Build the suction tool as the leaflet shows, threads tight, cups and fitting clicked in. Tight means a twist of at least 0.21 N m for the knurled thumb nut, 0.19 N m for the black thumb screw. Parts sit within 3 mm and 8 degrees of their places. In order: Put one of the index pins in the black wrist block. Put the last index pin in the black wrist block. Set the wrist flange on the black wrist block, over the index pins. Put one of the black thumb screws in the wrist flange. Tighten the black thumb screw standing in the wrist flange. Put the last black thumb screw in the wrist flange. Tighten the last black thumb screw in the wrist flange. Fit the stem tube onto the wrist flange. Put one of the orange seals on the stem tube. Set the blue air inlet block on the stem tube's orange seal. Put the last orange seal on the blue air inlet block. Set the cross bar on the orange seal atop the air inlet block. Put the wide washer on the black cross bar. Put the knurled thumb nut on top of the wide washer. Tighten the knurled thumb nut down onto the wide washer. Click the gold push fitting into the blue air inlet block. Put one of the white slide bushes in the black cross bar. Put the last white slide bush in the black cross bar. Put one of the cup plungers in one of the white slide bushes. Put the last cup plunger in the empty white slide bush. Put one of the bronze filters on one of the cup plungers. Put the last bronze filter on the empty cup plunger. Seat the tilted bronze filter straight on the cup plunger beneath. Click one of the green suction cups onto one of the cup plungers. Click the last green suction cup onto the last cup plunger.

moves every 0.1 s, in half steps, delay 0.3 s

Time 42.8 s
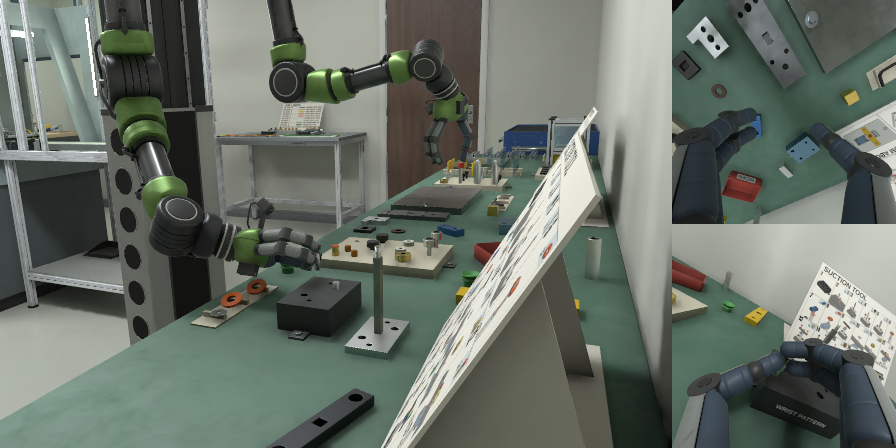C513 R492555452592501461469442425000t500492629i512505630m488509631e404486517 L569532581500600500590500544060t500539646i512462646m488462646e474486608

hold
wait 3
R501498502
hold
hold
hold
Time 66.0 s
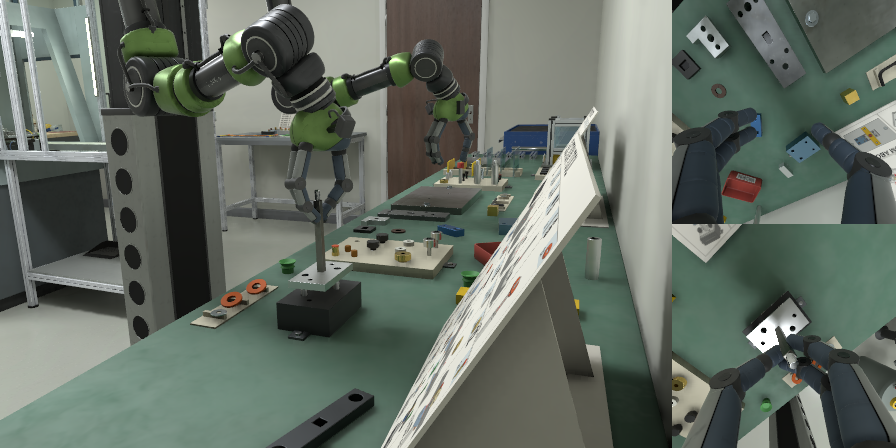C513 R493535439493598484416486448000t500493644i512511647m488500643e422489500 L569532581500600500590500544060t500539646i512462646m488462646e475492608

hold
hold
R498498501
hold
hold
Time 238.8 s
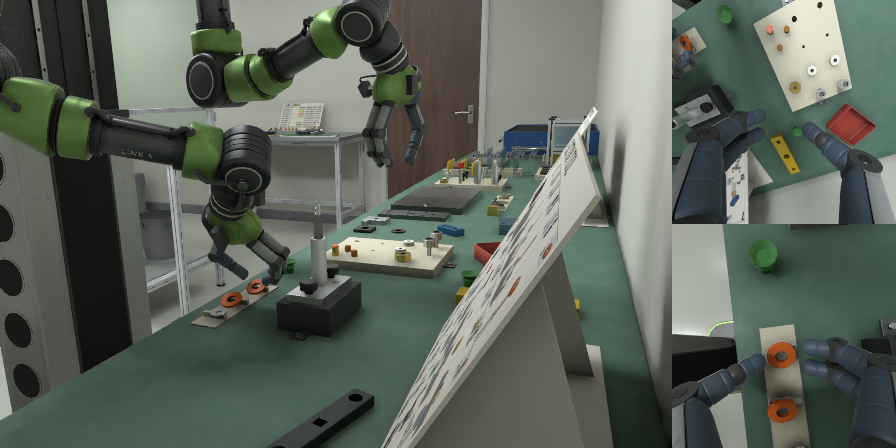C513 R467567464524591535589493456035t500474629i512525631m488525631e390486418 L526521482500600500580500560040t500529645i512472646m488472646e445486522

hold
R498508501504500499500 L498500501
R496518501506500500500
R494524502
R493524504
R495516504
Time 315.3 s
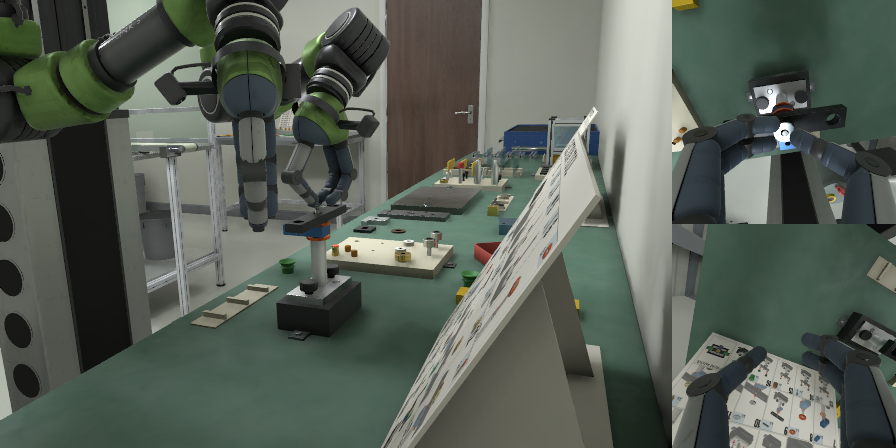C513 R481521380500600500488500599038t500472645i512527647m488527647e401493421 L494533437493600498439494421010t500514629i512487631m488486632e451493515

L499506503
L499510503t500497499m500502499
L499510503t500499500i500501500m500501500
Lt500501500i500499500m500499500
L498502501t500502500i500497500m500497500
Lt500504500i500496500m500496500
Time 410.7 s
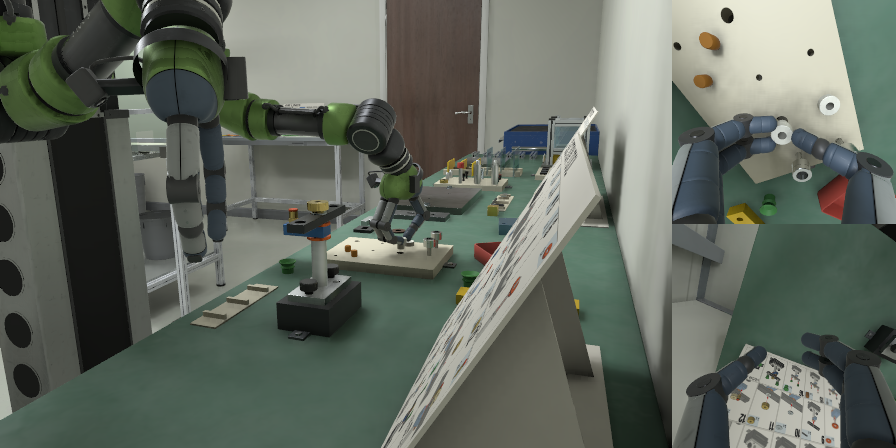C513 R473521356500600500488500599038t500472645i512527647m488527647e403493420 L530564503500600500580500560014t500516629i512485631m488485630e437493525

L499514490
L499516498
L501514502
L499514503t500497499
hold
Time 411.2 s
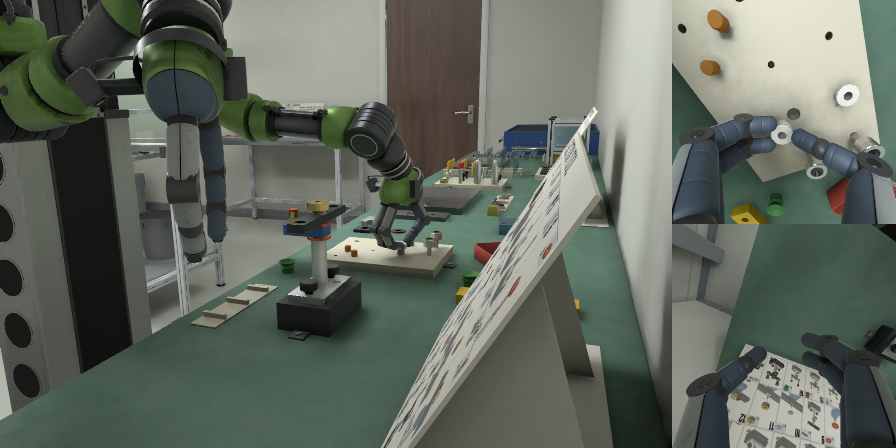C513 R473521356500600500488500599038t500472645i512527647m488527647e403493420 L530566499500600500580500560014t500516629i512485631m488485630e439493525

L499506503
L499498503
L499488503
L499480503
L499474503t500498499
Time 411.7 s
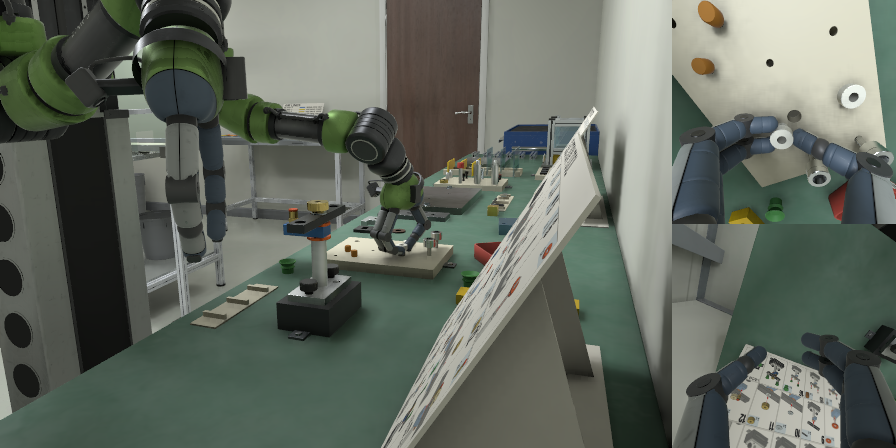C513 R473521356500600500488500599038t500472645i512527647m488527647e403493420 L530568499500600500580500560013t500515629i512486631m488486630e440493525

L498472501i500502499
L498472501
L498478501
hold
hold
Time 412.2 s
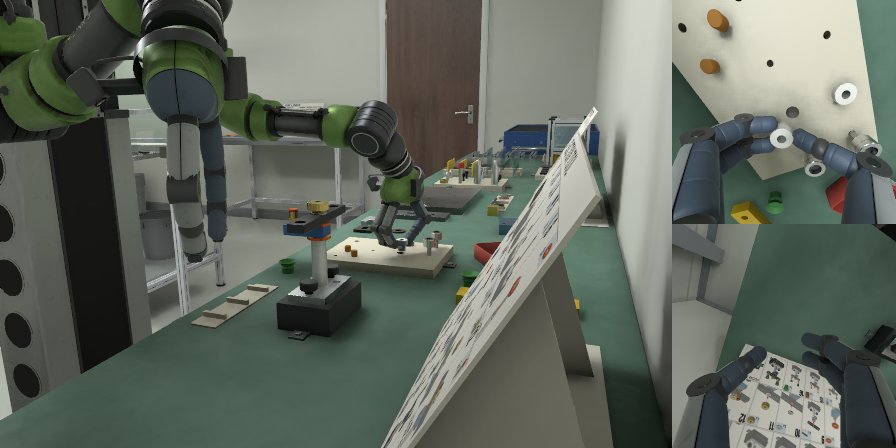C513 R473521356500600500488500599038t500472645i512527647m488527647e403493420 L530565499500600500580500560013t500516629i512485631m488485630e439493525

hold
hold
L486484483500506500500t500496498i500503499m500503499
L471468463500514500500t500494496i500505497m500505498
L457448436499526498500t500493496
L446436416499538498500i500506498m500505498
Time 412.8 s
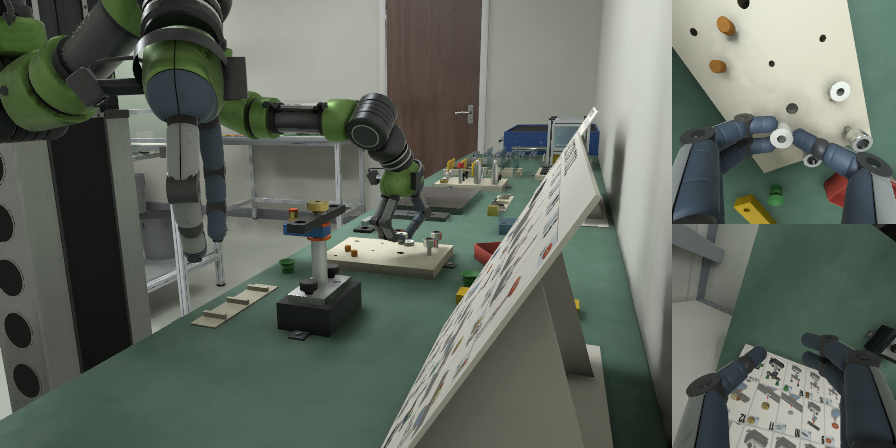C513 R473521356500600500488500599038t500472645i512527647m488527647e403493420 L530562499500600500580500560013t500516629i512485631m488485630e439493525

L440424402500548500500i500506498m500506498
L435416395500556500500t500493496i500507497m500507497
L430412392500560500500t500492496
L428410391498564501500i500508496m500507496
L428412391498564501500
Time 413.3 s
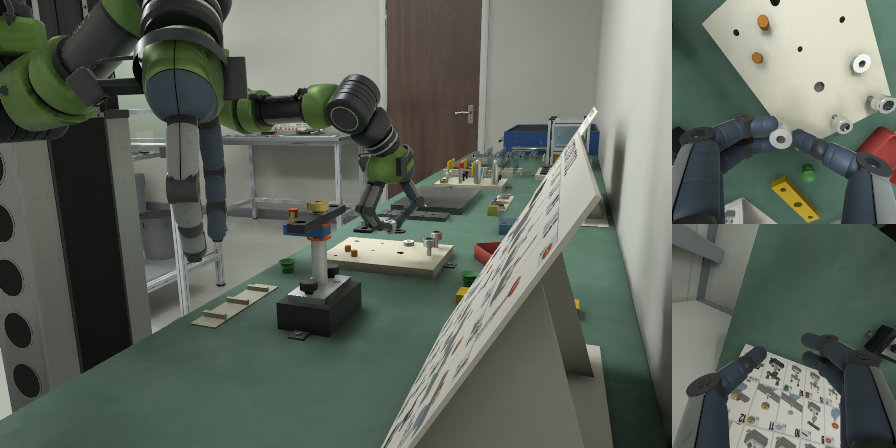C513 R473521356500600500488500599038t500472645i512527647m488527647e403493420 L523553487501600500589499545011t500514628i512486631m488486630e436493529

L428414391498560501500
L429424395498552501500
L433438402498542501500
L449472424
L465502448498514501500
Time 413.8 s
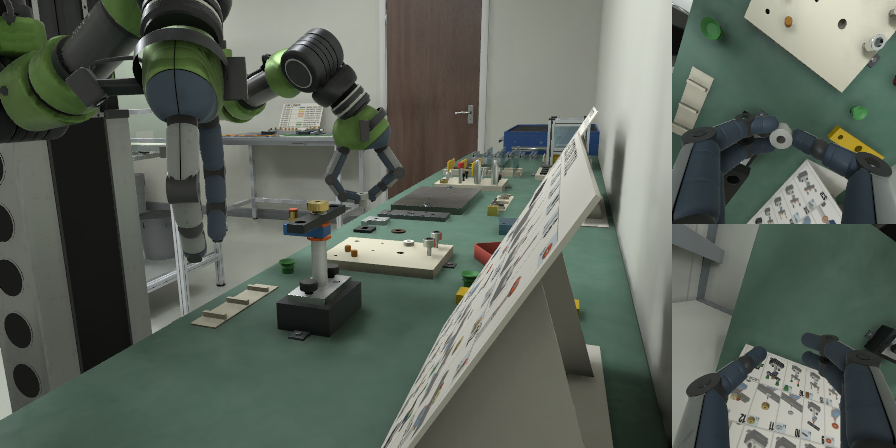C513 R473521356500600500488500599038t500472645i512527647m488527647e403493420 L509536465502600500600498505011t500514628i512486631m488486630e438493531

L481516473
L490512488t500495498i500505497m500505498
hold
hold
hold
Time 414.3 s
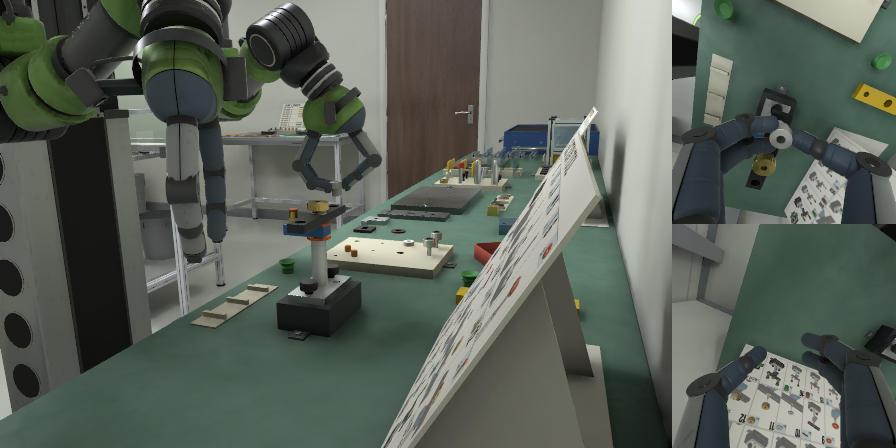C513 R473521356500600500488500599038t500472645i512527647m488527647e403493420 L500530451502600499599498486011t500514628i512486631m488486630e442493528

hold
L498506501504500518500
L496512501505500536500
L498510501507500548500
L500506500507500550500
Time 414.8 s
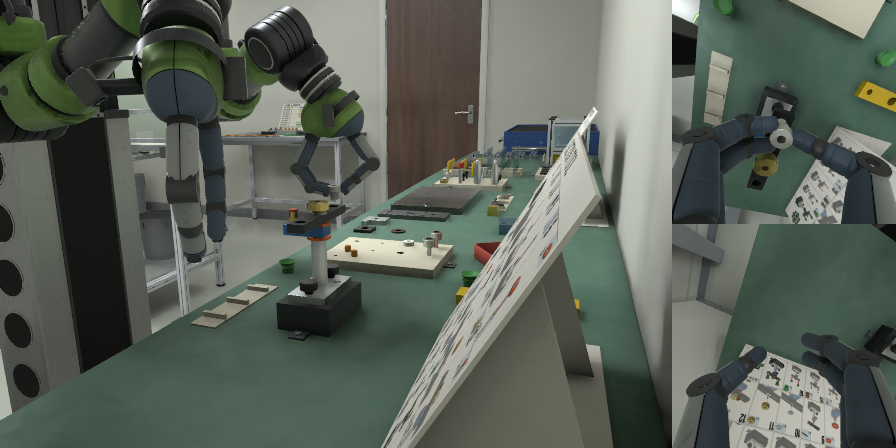C513 R473521356500600500488500599038t500472645i512527647m488527647e403493420 L500531450502600499599498486011t500515628i512486631m488486630e442493528

L502502499507502548500
L504500499505502542500
L503502501
L503502501503500516500
L503502501
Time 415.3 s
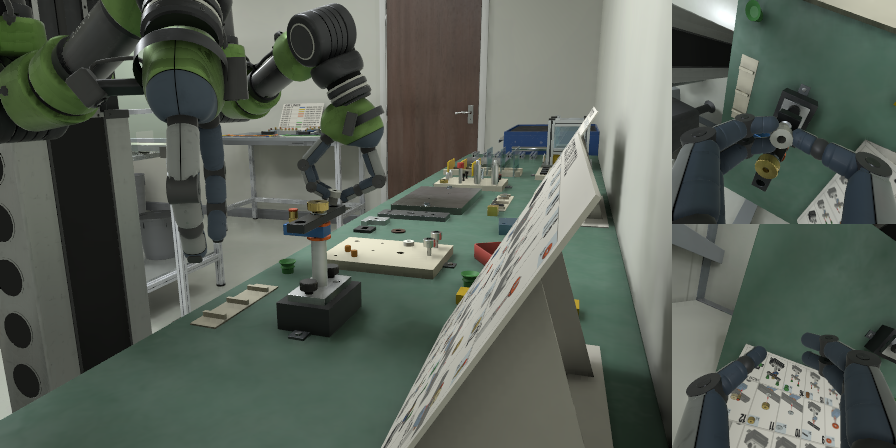C513 R473521356500600500488500599038t500472645i512527647m488527647e403493420 L499533450471596503595529486011t500515628i512486631m488486630e447493519

L504500501501500502500
L504500501
L504502501499500496500
L500502500498500486500
L496500501496500474500
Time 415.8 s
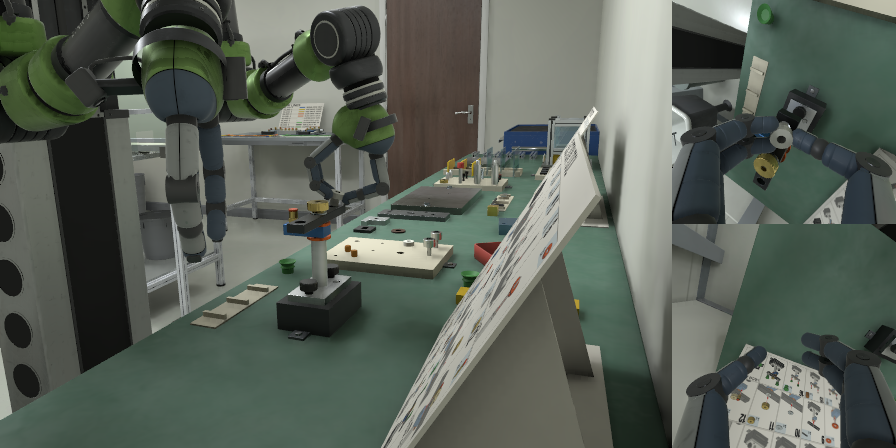C513 R473521356500600500488500599038t500472645i512527647m488527647e403493420 L500533450462592505591538487011t500515628i512486631m488486630e451493515

L494500502494500462500t500493496i500506498m500506497
L494502502492500456500t500492496m500507497
L492502502494500454500t500491495i500507497m500508496
L492502502494500454500
L494502502495500466500i500508497
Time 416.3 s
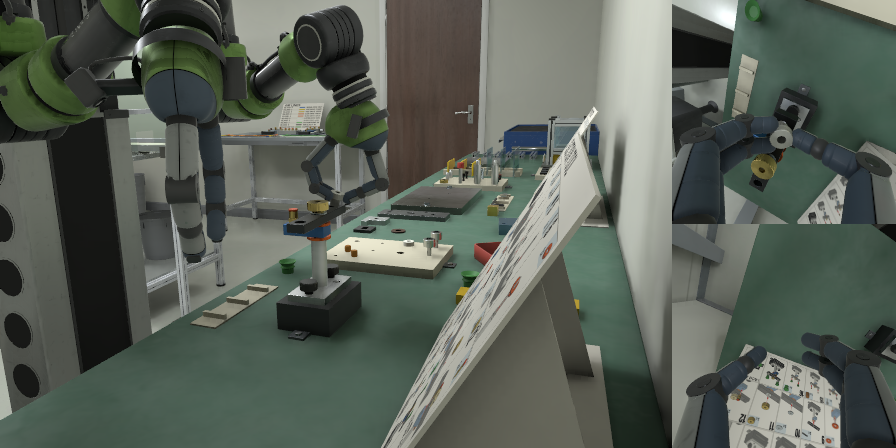C513 R472521356500600500488500599038t500472645i512527647m488527647e403493420 L500534450475597503596525486011t500515628i512486630m488486630e448493518

hold
Lt500495497i500505498m500506497
Li500506498
L499498503499500498500t500493496i500507497
Lm500507496
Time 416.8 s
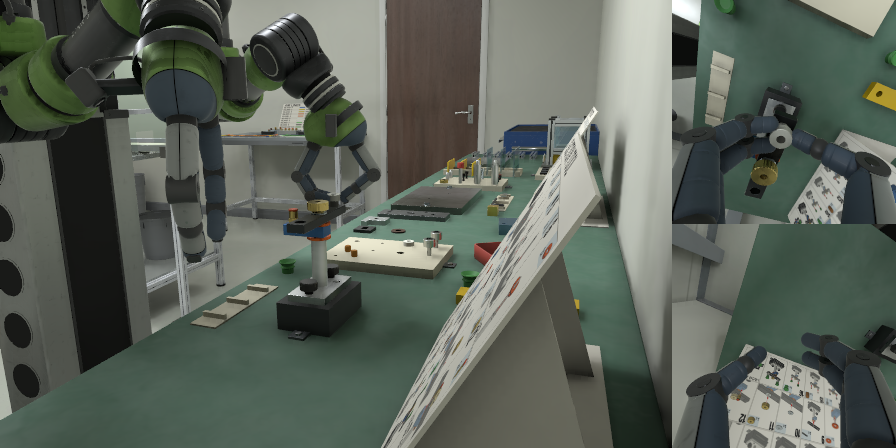C513 R473521356500600500488500599038t500472645i512527647m488527647e403493420 L500534450499600500599501486011t500514628i512486631m488486630e442493527

Lt500492495i500508496m500508496
Lt500493496i500506497m500507496
L498500501t500495498i500505498m500505498
L498504501
L498508501t500496498i500504498m500504498
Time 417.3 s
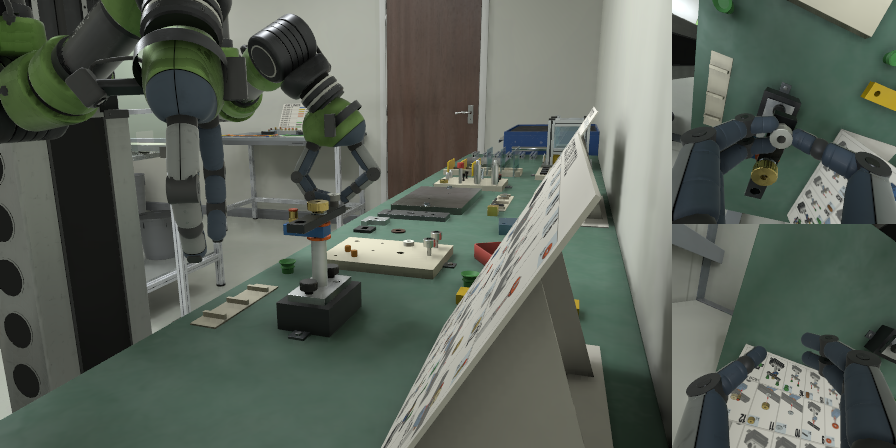C513 R473521356500600500488500599038t500472645i512527647m488527647e403493420 L500534450500600500599500486011t500514628i512486631m488486630e442493527

Lt500498499i500501499m500502499
Lt500500499i500499500m500499500
Lt500502500i500498500m500498500
Lt500505500i500495500m500495500
L498500501t500507501i500492500m500493500
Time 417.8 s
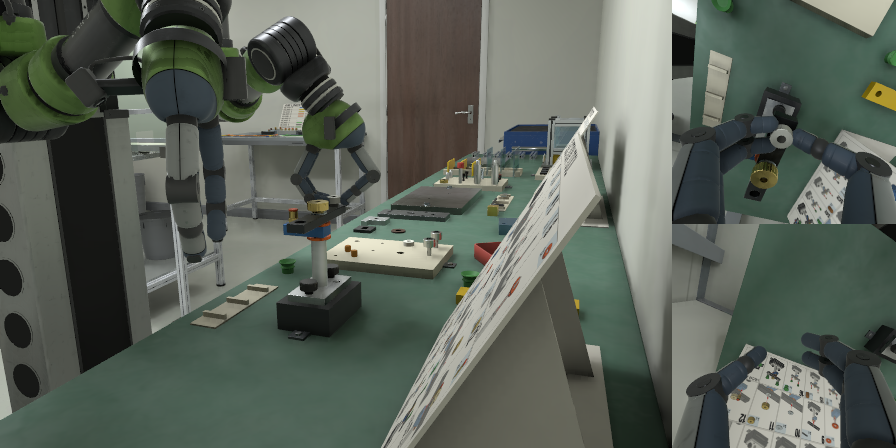C513 R473521356500600500488500599038t500472645i512527647m488527647e403493420 L500535450500600500599500486012t500515629i512486631m488486630e442493527

Lt500506501
hold
Lt500502500
hold
L499496503t500501500
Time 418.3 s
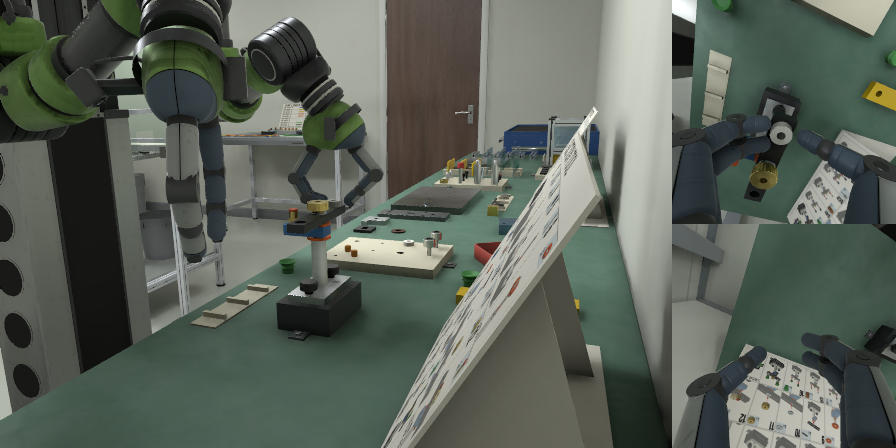C513 R473521356500600500488500599038t500472645i512527647m488527647e403493420 L500535450500600500599500486026t500522629i512478631m488479630e442493527

L499482503
L499468503
L499468503
hold
hold
hold
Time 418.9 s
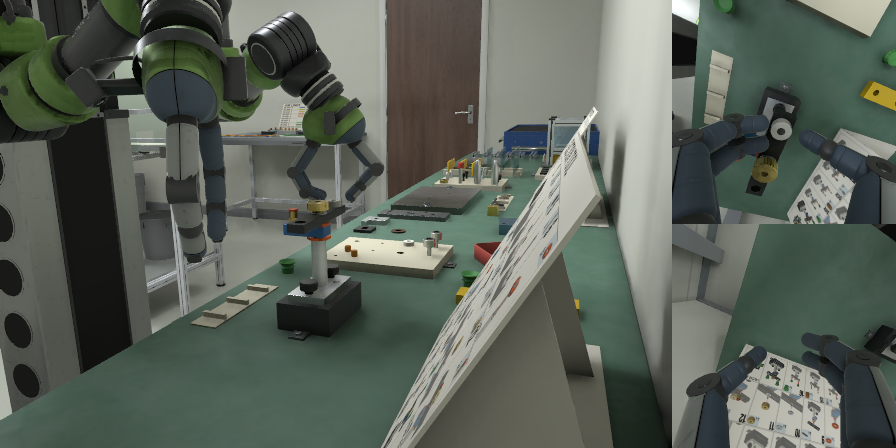C513 R473521356500600500488500599038t500472645i512527647m488527647e403493420 L500532450500600499599500486029t500523629i512477631m488478630e442493527

hold
L504480511
L512466525500498500500
L528476554500490500500
L542504581500482500500
L553532603500472500500
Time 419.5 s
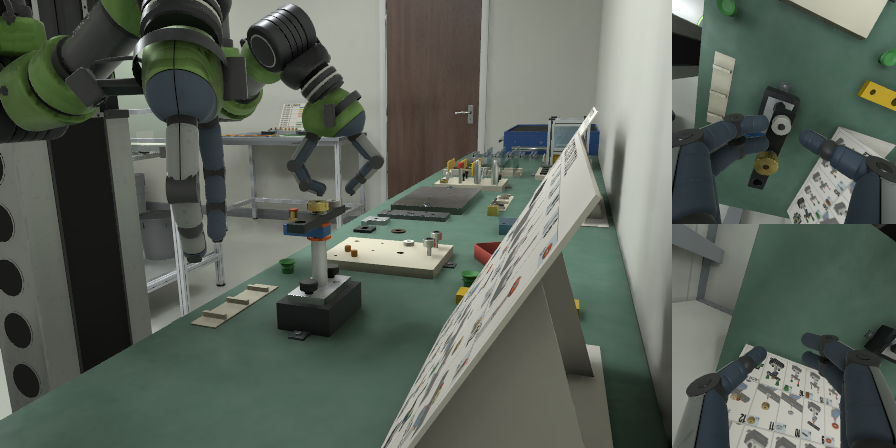C513 R473521356500600500488500599038t500472645i512527647m488527647e403493420 L500530450500600500599500486029t500523629i512477631m488478630e442493527

L563550614500464500500
L567558619500458500500
L568562621502456499500
L566564622501452497500
L562564623503452497500
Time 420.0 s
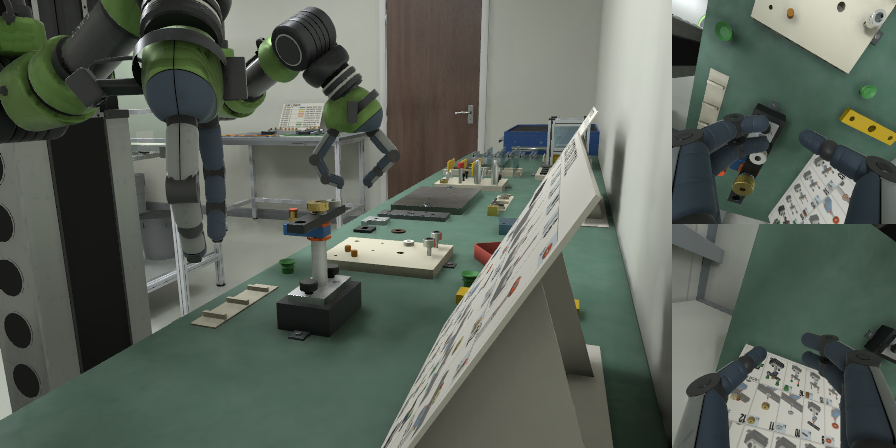C513 R473521356500600500488500599038t500472645i512527647m488527647e403493420 L507530462499600499600501496029t500524629i512477631m488478630e438493531

L561566621503450497500
L560566617502452499500
L560568615502454499500
L557568614502456499500
L555566606501462497500
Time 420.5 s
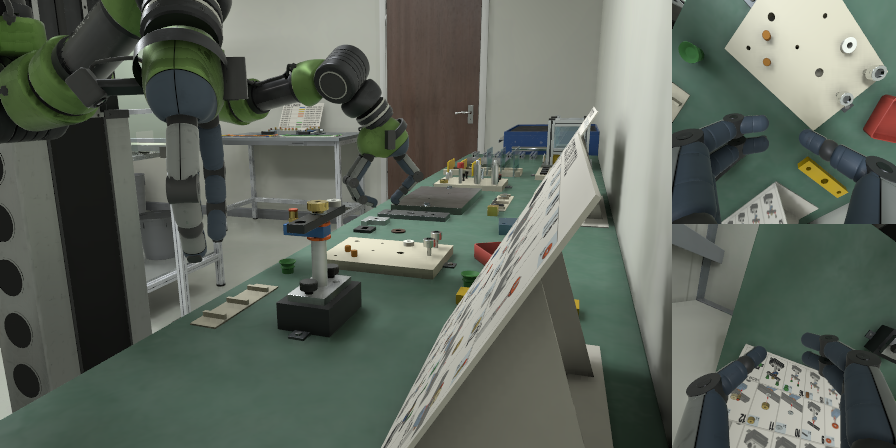C513 R473521356500600500488500599038t500472645i512527647m488527647e403493420 L521544488499600499596501529029t500524629i512477631m488478630e432492530

L549562596503470497500
L537560572501478497500
L524554549
L512540525502494499500
hold
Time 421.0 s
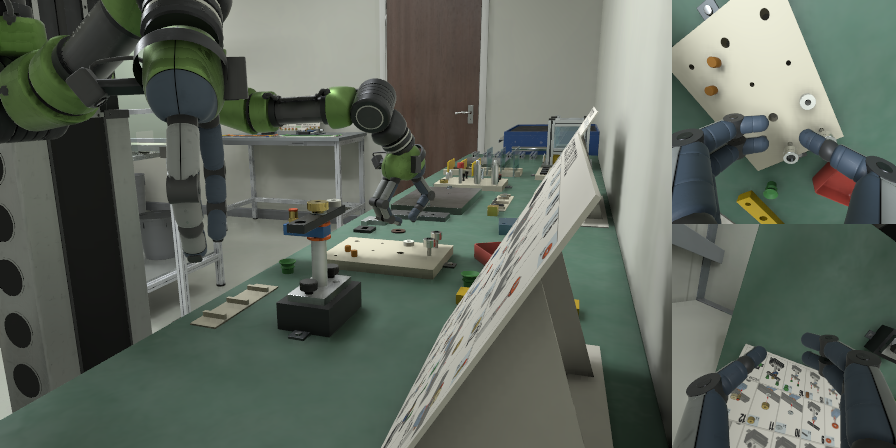C513 R473521356500600500488500599038t500472645i512527647m488527647e403493420 L532556508499600499585501553029t500524629i512477631m488478630e436493525

hold
hold
hold
L497512503499498498500
L493522504
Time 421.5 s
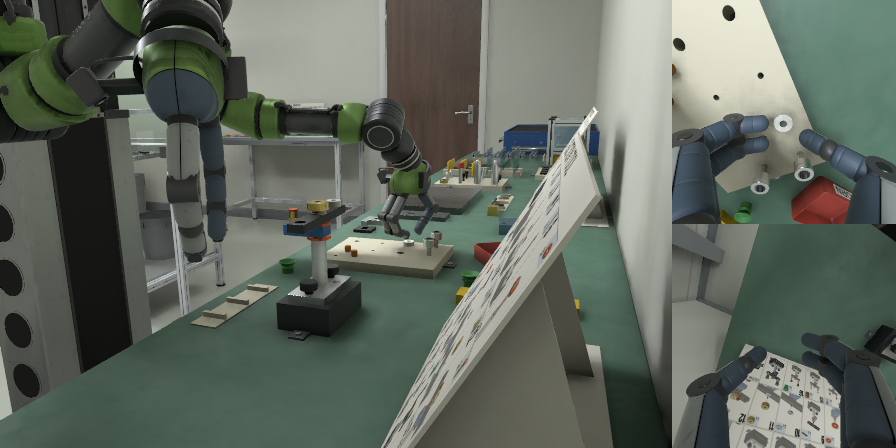C513 R473521356500600500488500599038t500472645i512527647m488527647e403493420 L536564516499600500580500559029t500524629i512477631m488478630e439493524

L494530506
L495528504
L497518503
hold
hold
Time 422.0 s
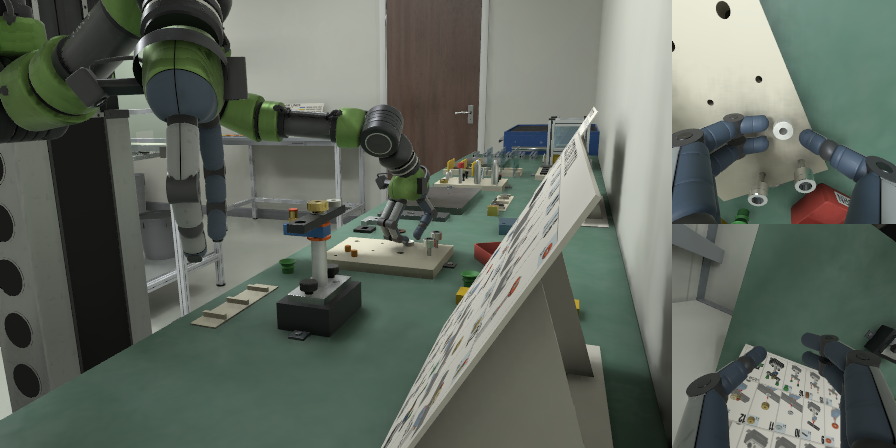C513 R473521356500600500488500599038t500472645i512527647m488527647e403493420 L535568516500600500580500560029t500524629i512477631m488478630e439493524

hold
Lt500497501i500504500m500504501
Lt500496501i500505500
Lt500496501i500505500m500505500
Lt500495501i500505500m500505500
Lt500495500i500505500m500505500
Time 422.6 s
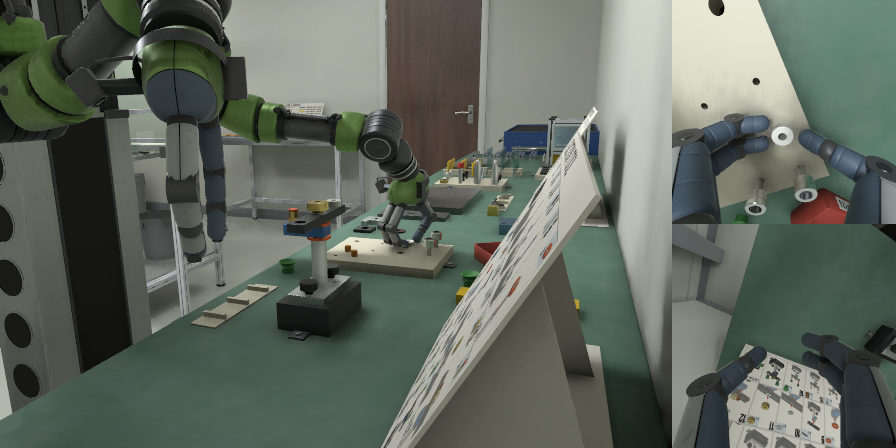C513 R473521356500600500488500599038t500472645i512527647m488527647e403493420 L536569516500600500580500560026t500522629i512479631m488480631e439493524

Lt500495500i500505500m500505500
Lt500500501i500505500m500501500
Lt500499499i500501499m500502498
Lt500497498i500502498m500503498
hold
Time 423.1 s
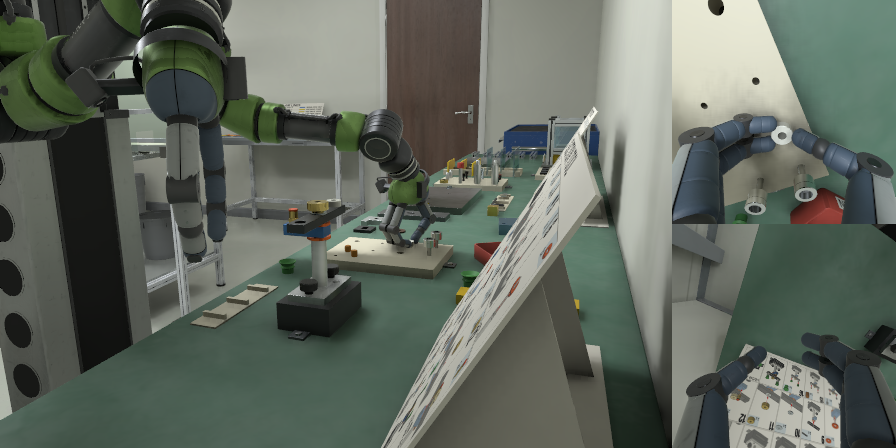C513 R473521356500600500488500599038t500472645i512527647m488527647e403493420 L536569516501600500580499560014t500516629i512485631m488485632e439493524

hold
L498494501
L498486501
L498478501
L497474503
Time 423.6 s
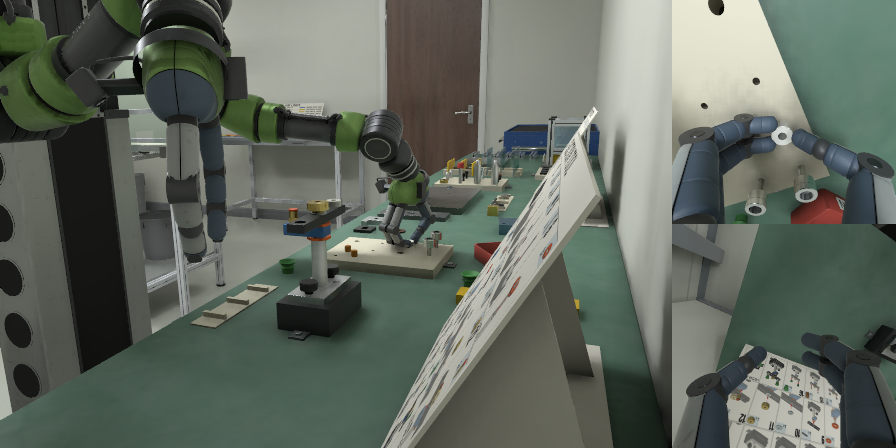C513 R473521356500600500488500599038t500472645i512527647m488527647e403493420 L536569516500600500580500560014t500516629i512485630m488485631e439493524

L497478503
L499482503
L501488502
hold
hold
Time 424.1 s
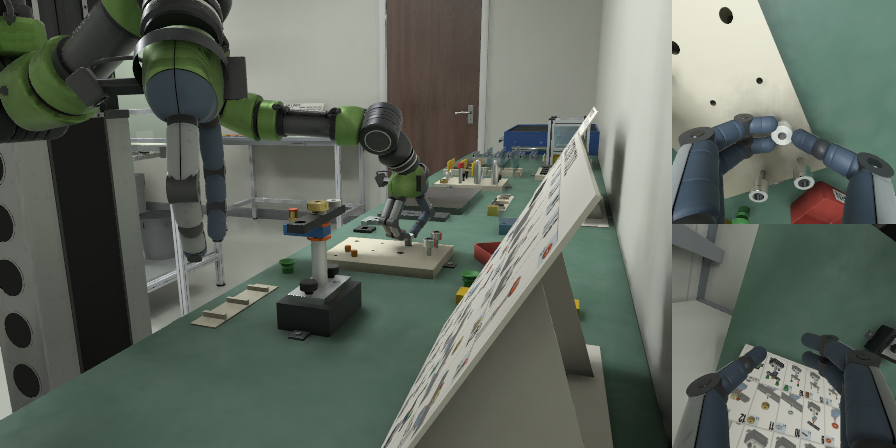C513 R473521356500600500488500599038t500472645i512527647m488527647e403493420 L535566517500600500580500560013t500516629i512485630m488485631e438493524

hold
L498498501
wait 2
L512500490
L524504482
L524508482
L513514489
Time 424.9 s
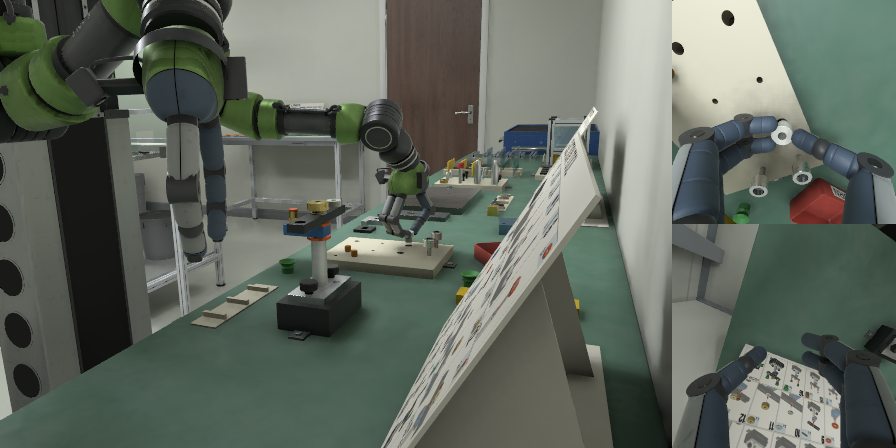C513 R473521356500600500488500599038t500472645i512527647m488527647e403493420 L535565517500600500580500560013t500516629i512485630m488485631e438493524

L505516496
L499516498
L498516501
L496516501
L499514503
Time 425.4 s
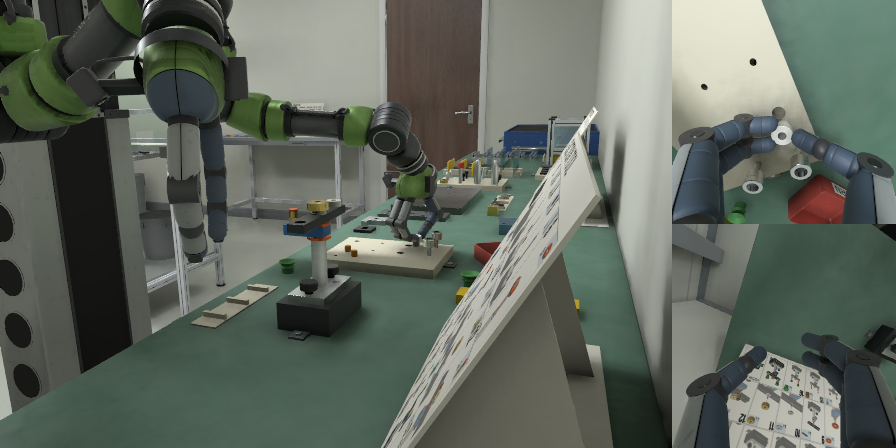C513 R473521356500600500488500599038t500472645i512527647m488527647e403493420 L539566514500600500580500560013t500516629i512485630m488485631e442493523

L499508503
L497498503
L495486504
L495478504
L496472501
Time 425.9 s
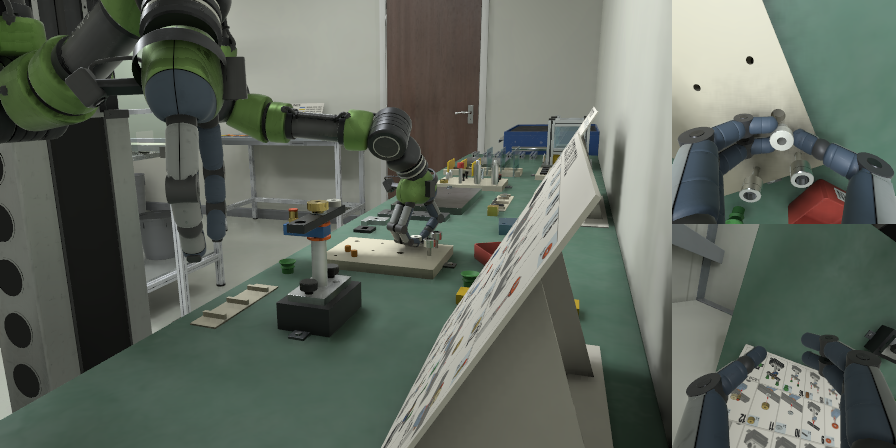C513 R473521356500600500488500599038t500472645i512527647m488527647e403493420 L539569514500600500580500560013t500516628i512485630m488486630e443493523

L498472501
L502474499
hold
hold
hold
